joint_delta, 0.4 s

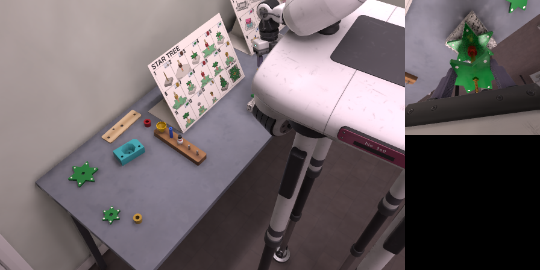R joints 116 103 -93 113 -70 97 30, 420 -354 988, -24 17 -96, -57 -82 0, 66. Torso joints 685. Base. Camera -4 722 1948, 36 -53 -77, -83 -56 -1

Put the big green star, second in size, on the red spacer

R496480469502471478507490 B500500500
